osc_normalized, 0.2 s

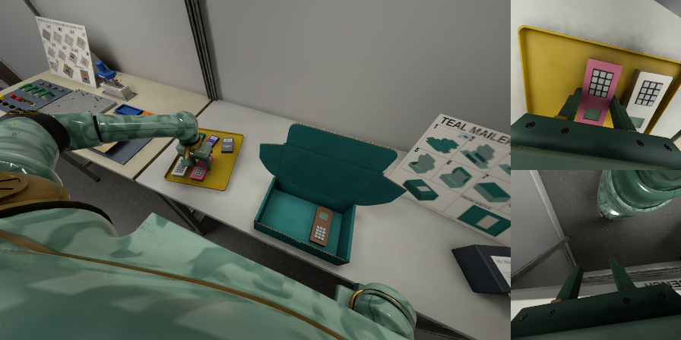R 184 -213 852, 9 -14 -99, 2 99 -14, 50. L 398 391 882, 1 -1 -100, -19 98 -1, 49. Base. Head 24 55. Camera 107 29 1444, 52 23 -82, 40 -91 0

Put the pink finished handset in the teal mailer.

[0.000, 0.000, 0.000, 0.000, 0.000, 0.000, 0.10, -0.007, -0.009, 0.236, 0.000, 0.000, 0.000, 0.29, 0.000, 0.000, 0.000, 0.000, 0.000]
